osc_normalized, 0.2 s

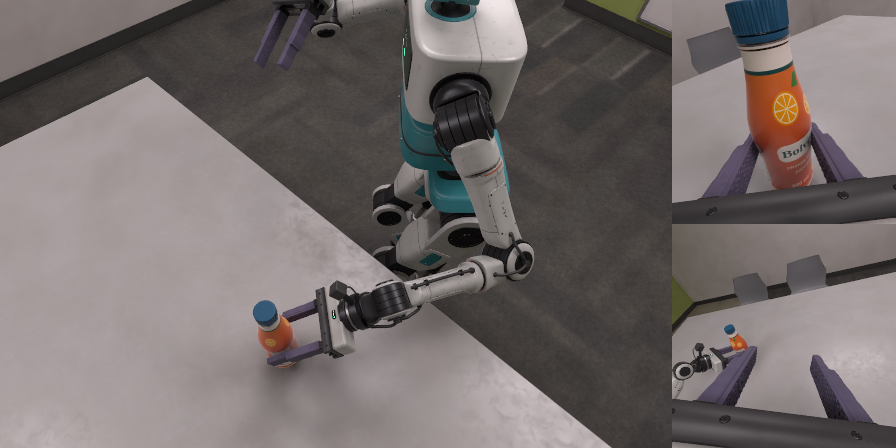R 422 91 410, 39 77 -50, 69 -61 -40, 76. L 397 556 88, 87 17 -47, 18 -98 -1, 66. Camera 254 897 996, 3 -57 -82, -100 -5 0

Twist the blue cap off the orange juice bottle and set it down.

[0.042, -0.008, -0.089, 0.005, 0.310, -0.212, -0.18, 0.145, -0.321, -0.004, -0.002, 0.017, -0.177, 0.10]
